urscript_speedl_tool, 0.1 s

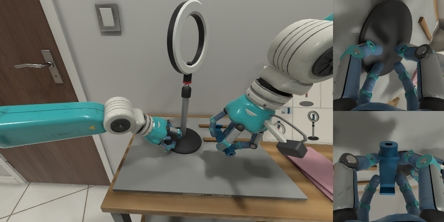R 146 207 230, -24 95 22, -76 -32 56, 35, tips 0 -26 123, 25 0 123, 0 23 123, -27 0 123. L 24 284 327, 63 66 40, 2 -53 85, 28, tips 0 21 123, 21 0 123, 0 -21 123, -21 0 123. Base. Head 3 29. Camera 332, 0 48 88, 100 0 0

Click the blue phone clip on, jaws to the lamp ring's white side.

speedl(in_tool([-0.019, 0.070, -0.085, -0.57, -0.09, -0.31]), a=5) # right
rq_move(213) # right
set_thumb([0.000, 0.000, 0.000]) # right
set_index([0.000, 0.000, 0.000]) # right
set_middle([0.000, 0.000, 0.000]) # right
set_ring([0.000, 0.000, 0.000]) # right
speedl(in_tool([0.000, 0.000, 0.000, 0.00, 0.00, 0.00]), a=5) # left
rq_move(175) # left
set_thumb([0.000, 0.000, 0.000]) # left
set_index([0.000, 0.000, 0.000]) # left
set_middle([0.000, 0.000, 0.000]) # left
set_ring([0.000, 0.000, 0.000]) # left
set_base([0.000, 0.000, 0.00])
set_head([0.00, 0.00])
